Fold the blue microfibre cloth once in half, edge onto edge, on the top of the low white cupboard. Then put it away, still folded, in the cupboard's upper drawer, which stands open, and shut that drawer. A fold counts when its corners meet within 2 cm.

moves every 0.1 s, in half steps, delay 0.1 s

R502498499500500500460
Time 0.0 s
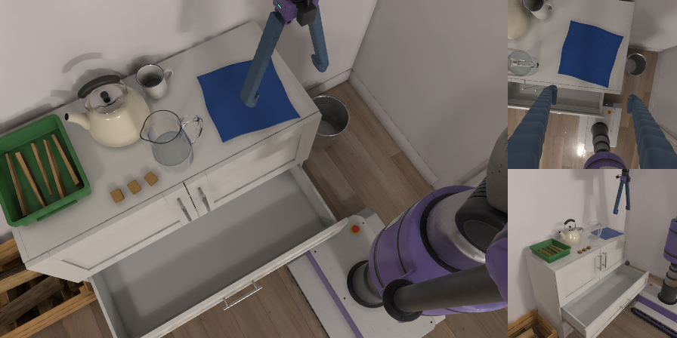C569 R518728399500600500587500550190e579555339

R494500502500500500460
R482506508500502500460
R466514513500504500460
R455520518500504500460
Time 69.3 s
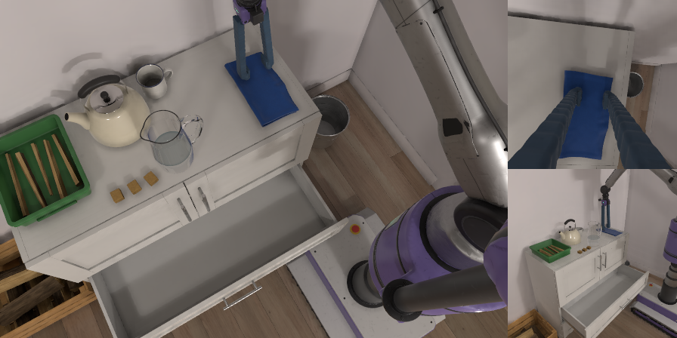C569 R501786452503600501588497547059e547602391

R503492495
hold
hold
hold
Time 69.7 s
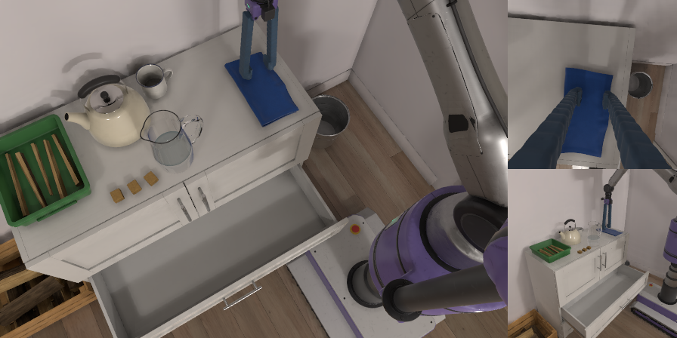C569 R502785452498600499588502547059e549602391

hold
R509498503501500502485
R519498509
R525496513499500503500
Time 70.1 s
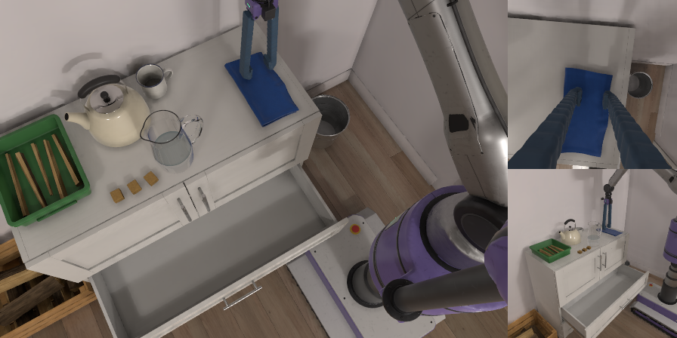C569 R503785452498600499588503547053e551601392

R526496515499500503500
R525498513499500503500
R522498510499500503500
R514500506499500503500
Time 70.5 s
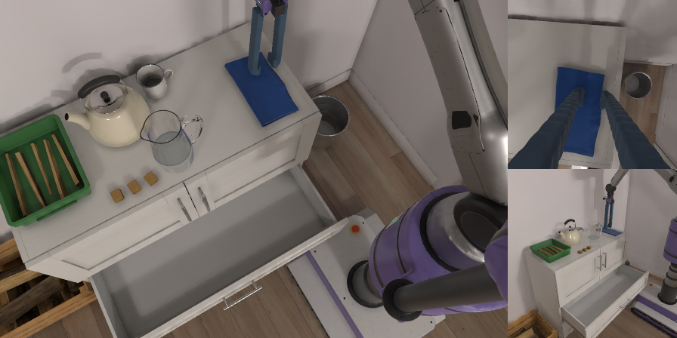C569 R508785455495600498588505547044e555601395

R509504503499500503500
R506508500499500503500
R504510499
hold
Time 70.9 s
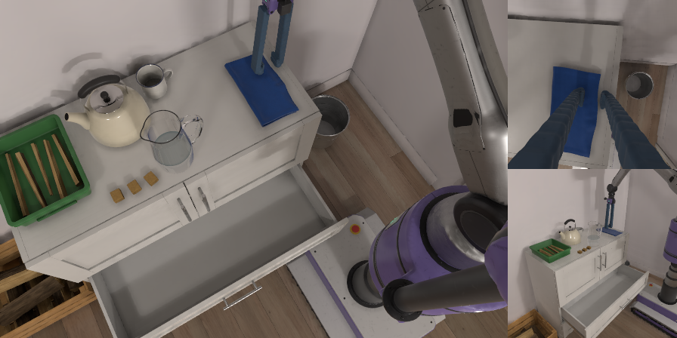C569 R510787456494600497588507547044e557602397

R501500497
hold
hold
R495498497501500502491
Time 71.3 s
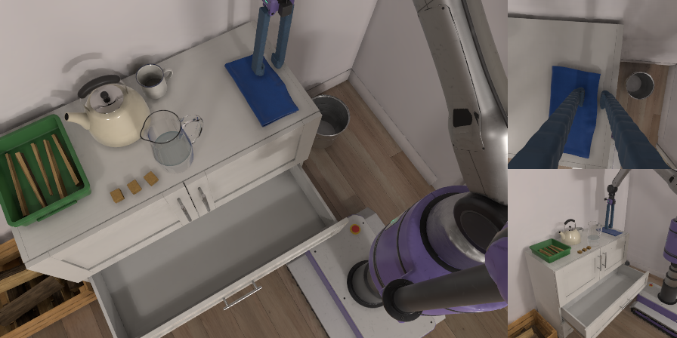C569 R510787456494600497588507547044e556602397

R492498496499500503500
hold
R499498498
hold
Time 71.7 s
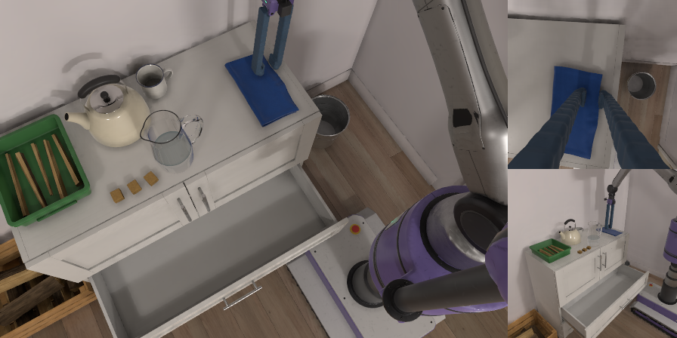C569 R509787456493600496588508547035e556603397

hold
hold
hold
R497496497500500500490
R494496495499500503490
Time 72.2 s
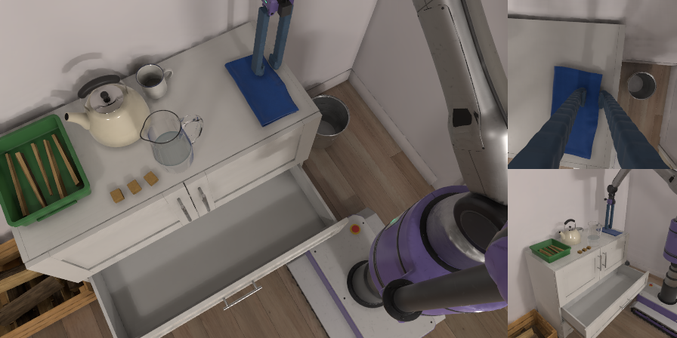C569 R509787456492600496588509547031e556603397

hold
R499496498
hold
hold
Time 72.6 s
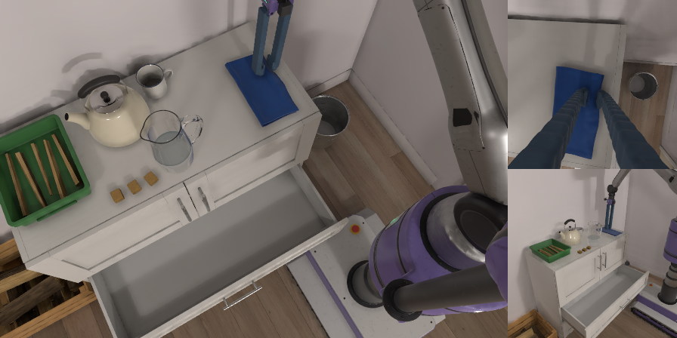C569 R508787455491600495588510547025e557603397

hold
hold
R497498497501500502492
R495498497499500503500
R497496497
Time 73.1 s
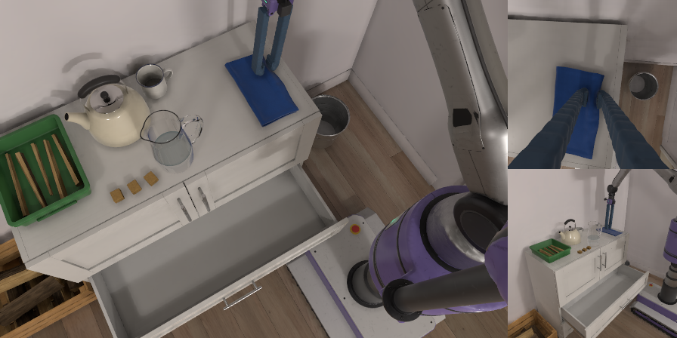C569 R508787455491599495588510547017e557603397

hold
hold
hold
hold
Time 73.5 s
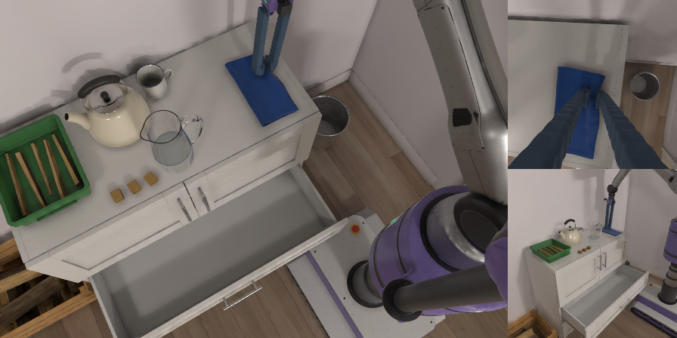C569 R507787455490599495588511547017e557603398

hold
R499498496499500503494
R498498494499500504500
hold
R499496498
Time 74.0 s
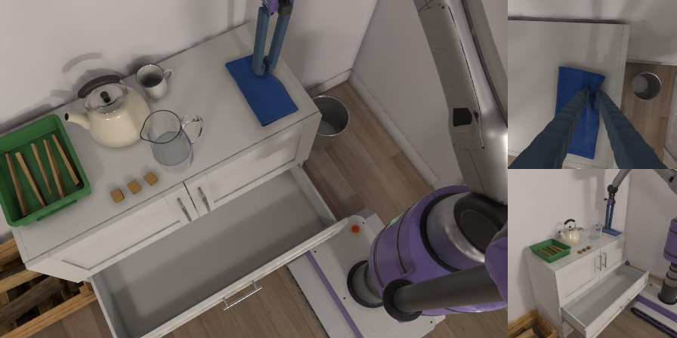C569 R507787454489599494588513546011e557603398

hold
hold
hold
hold
R497496497499500503494
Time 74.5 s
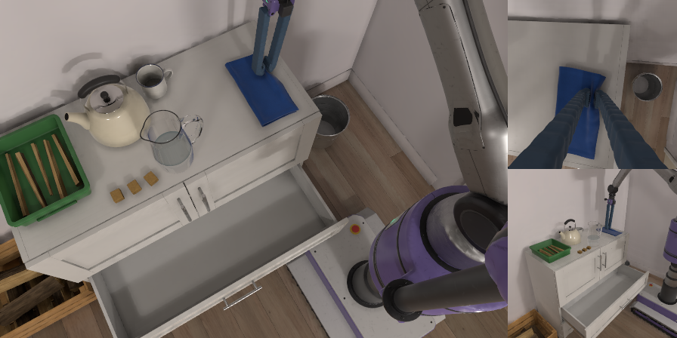C569 R507787454489599494588513547011e557603398

R494496495497500505494
R497496497497500505495
hold
hold
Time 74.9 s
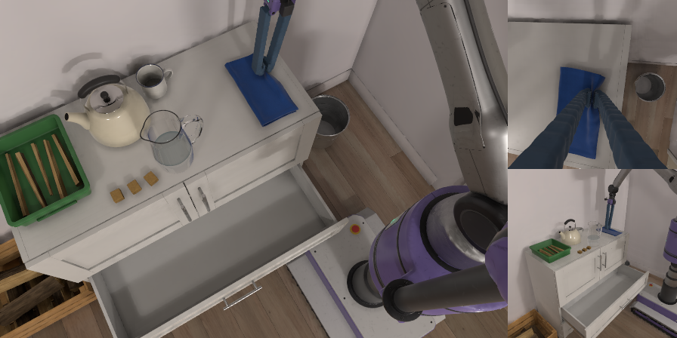C569 R506787454486599493587516546004e559603399

hold
R499498498500500500490
hold
hold
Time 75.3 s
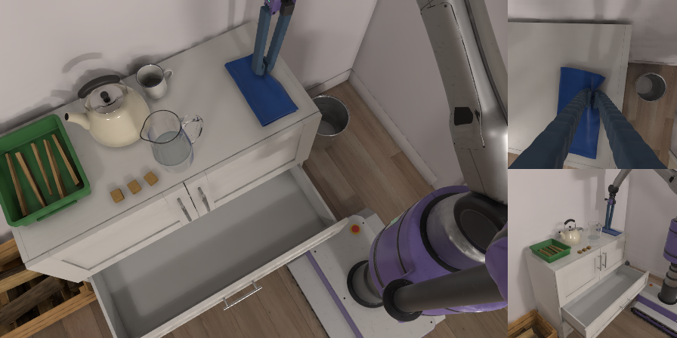C569 R506787454486599493587516546004e558603399

hold
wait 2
R501492497
R499488498501500497500
R499484496503500495500
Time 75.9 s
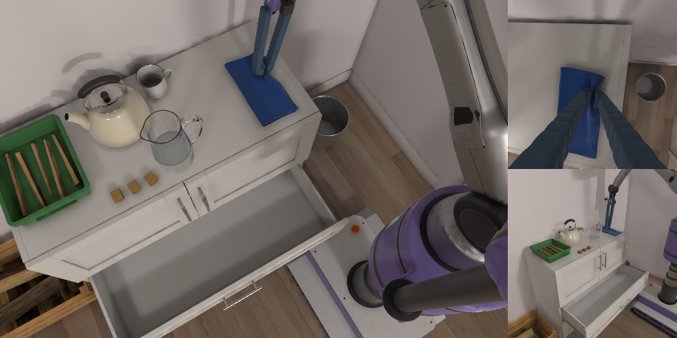C569 R505786454486599493587515546004e558602398

R496482495503500495500
R494482494503500495500
R491484492
R489488493
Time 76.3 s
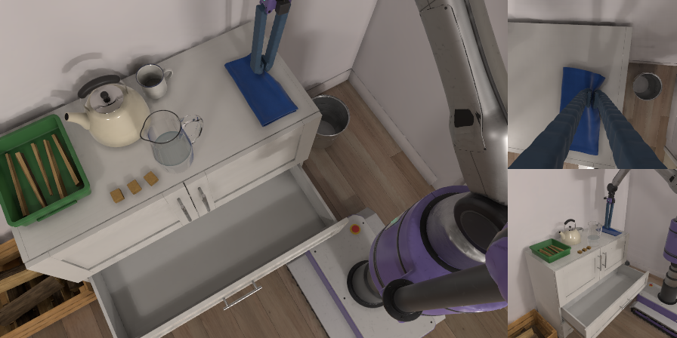C569 R504783453490599495588512546003e556601395

R492490494
hold
hold
hold
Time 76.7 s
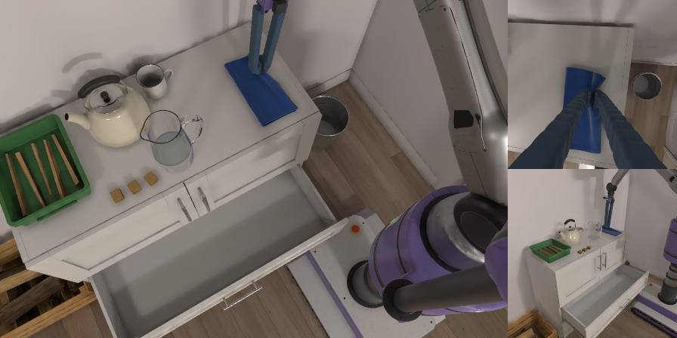C569 R503783452490599494588512546003e556600394

R497496497497500505500
R492492496495500510500
R492490494491500518500
R491490492488500523500
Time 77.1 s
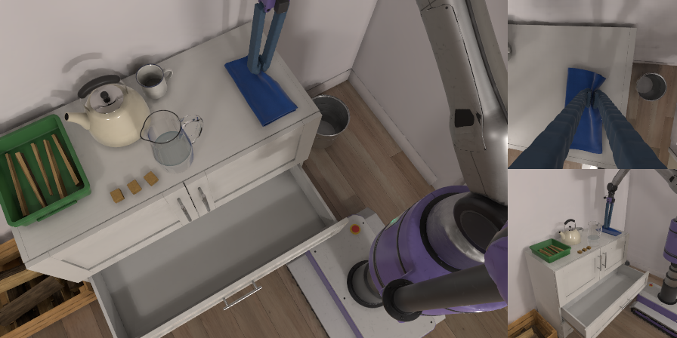C569 R502782452485599492587517546003e557600395

R492490494487500525500
R492490494487500525500
R492490494488500523500
R494490494491500518500
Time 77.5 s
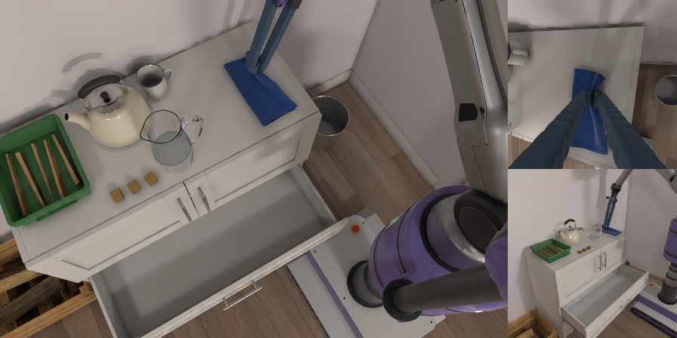C569 R499780451468593483582537543003e567602403

hold
hold
hold
hold
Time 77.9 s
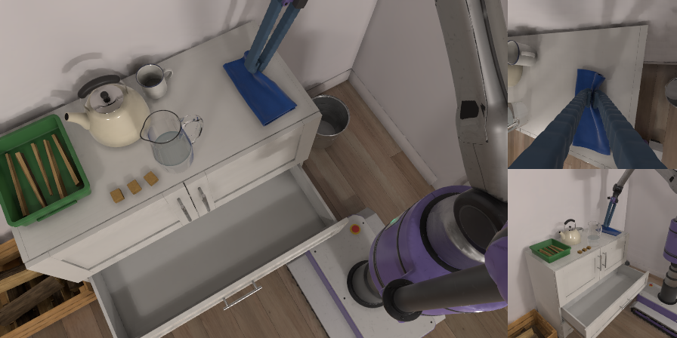C569 R499780450464591481581541543003e568603404

R500496500500500500514
R500496500500500500505
hold
R501496497
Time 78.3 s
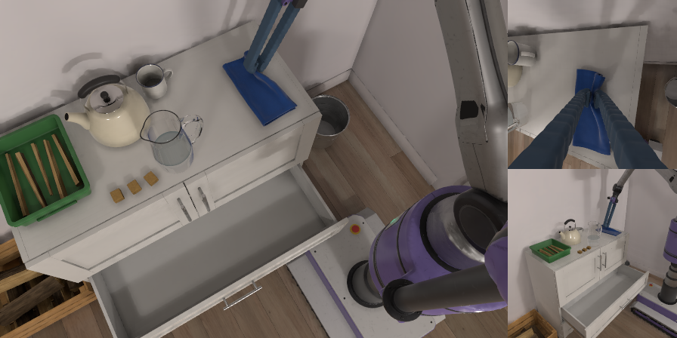C569 R499780450464591481581540543008e568603404

hold
hold
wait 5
R501496497500500500504
hold
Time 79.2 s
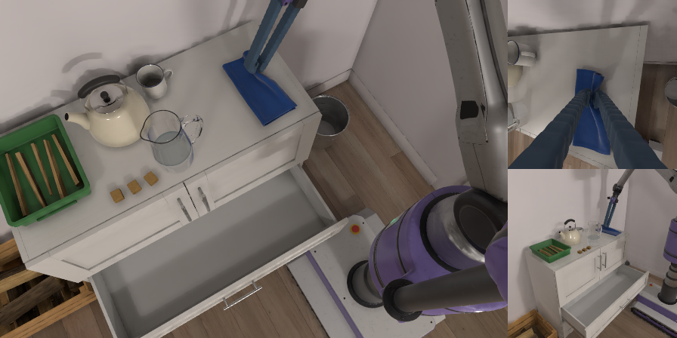C569 R499780450464591481581540543009e568603404

hold
R500498500
hold
hold
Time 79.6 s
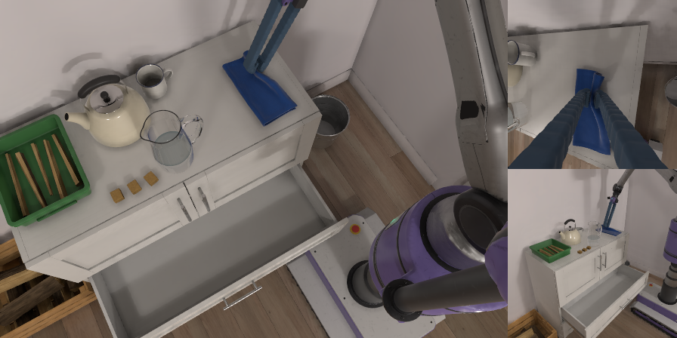C569 R499780450464591481581540543012e568603404

hold
hold
R506498500501500497500
R511502501505500494500
R514506506505500490500
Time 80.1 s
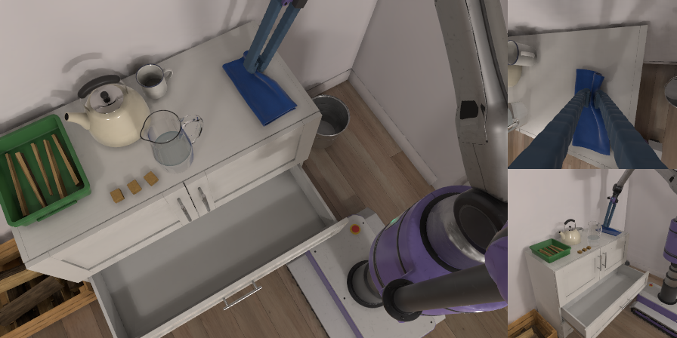C569 R500780451465592482581539543012e568603404

R520510510507500487500
R523514514508500487500
R523514514508500487500
R519512509507500487500
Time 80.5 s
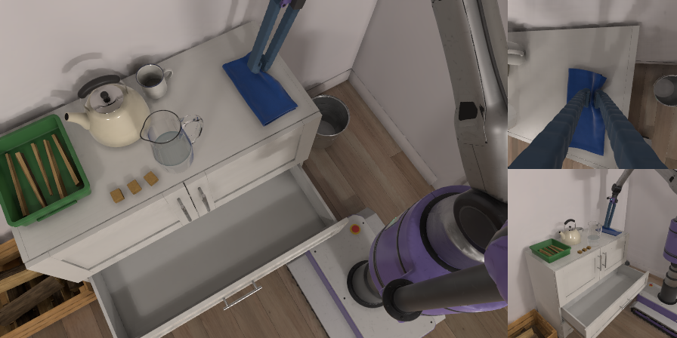C569 R504783453473595486584530545012e565603402

R513512507505500490500
hold
hold
R502494499
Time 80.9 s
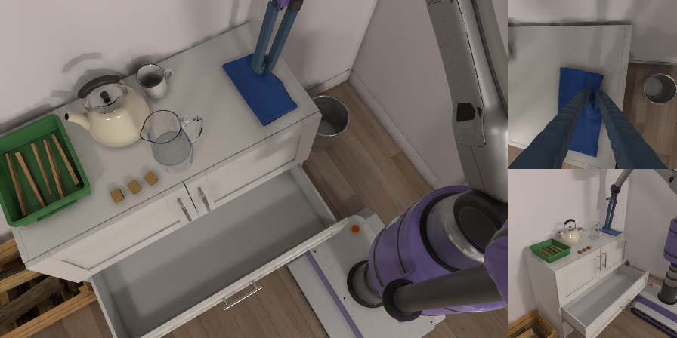C569 R506786455478597488586525545012e563603402

hold
R502496499500500500518
R506490500
R513484502
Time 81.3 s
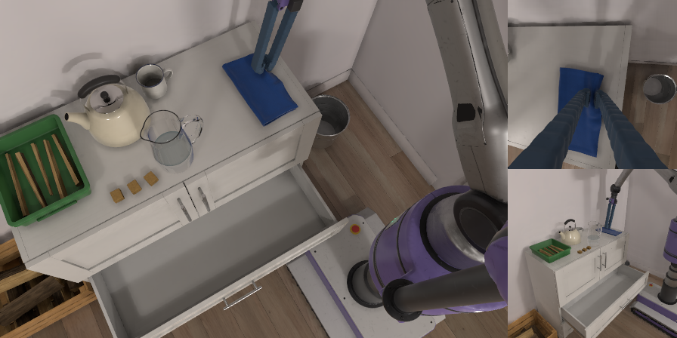C569 R506786455478597489586524545014e564603402

R519480507
R524480509
R529484512499500503500
R531486513497500503500
